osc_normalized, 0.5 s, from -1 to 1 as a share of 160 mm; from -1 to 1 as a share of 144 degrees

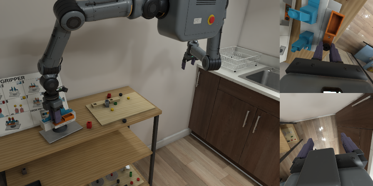R 350 -445 164, 24 -20 -95, -3 -98 20, 94. L 192 668 124, 0 -1 -100, -95 -32 0, 25. Base. Camera -788 855 775, 72 -52 -47, -57 -82 4

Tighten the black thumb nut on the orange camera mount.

[0.000, 0.000, 0.000, 0.000, 0.000, 0.000, -1.00, 0.000, 0.000, 0.000, 0.000, 0.000, -0.005, 0.15, 0.000, 0.000, 0.000]
